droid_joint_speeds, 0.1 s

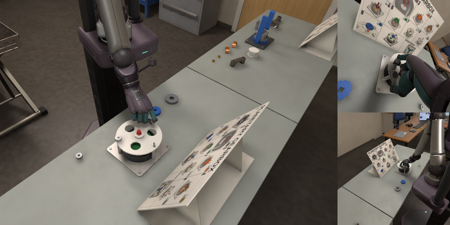R joints 34 31 16 137 -14 -22 -8, 415 -66 864, 0 0 -100, 100 0 0, 12, tips 11 28 106, 25 67 109, 6 45 70, -10 42 62, -22 41 56. Torso joints 692. Base. Camera 941 -363 1518, -56 43 -71, 56 83 7

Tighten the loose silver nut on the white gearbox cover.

[0.00, 0.00, 0.00, 0.00, 0.00, 0.00, 0.00, 0.94, 0.002, 0.018, 0.000, -0.002, -0.018, 0.000, 0.000, 0.000, 0.000, 0.000, 0.000, 0.000, 0.000, 0.000, 0.000, 0.000, 0.000, 0.000, 0.00]
